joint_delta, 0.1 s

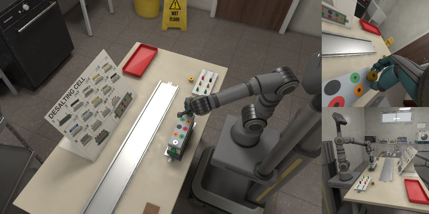R joints -18 -13 21 117 -32 82 105, 339 108 114, 0 0 -100, 49 -87 0, 23, tips 4 21 103, 21 57 105, 6 57 105. Torso joints 387. Base. Camera 189 754 1033, 24 -54 -80, -92 -40 0

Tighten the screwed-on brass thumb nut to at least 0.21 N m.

R500500500500500500500520t506489501i499511500m500509500 B500500500
